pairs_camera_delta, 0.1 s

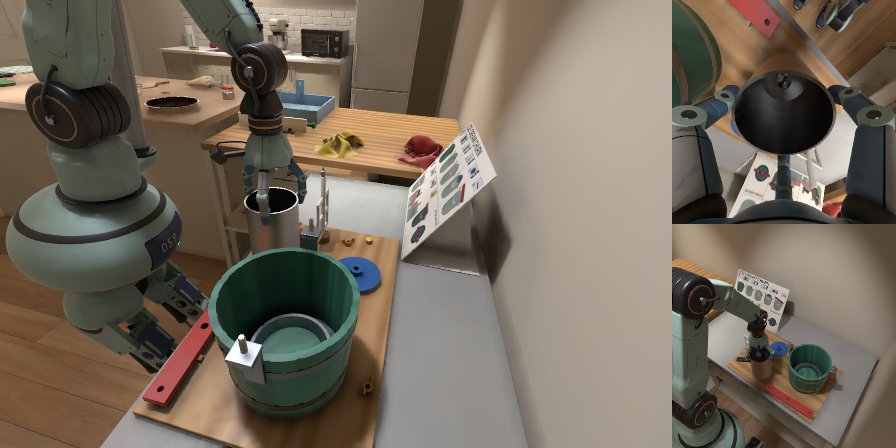R -132 -45 640, -4 83 56, 5 -56 83, 103, tips 0 -61 147, 52 30 148, -50 29 148. Base. Camera 1295, 4 -83 -56

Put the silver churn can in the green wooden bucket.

position x=+0 y=-3 z=-2 rotation rx=+0.0 ry=-0.1 rz=+0.1 grip=-15 thumb thumb_x=+0 thumb_y=+20 thumb_z=-1 index index_x=-28 index_y=-17 index_z=-3 middle middle_x=+26 middle_y=-14 middle_z=-3 | base forward=+0 left=+0 turn_left=+0.0
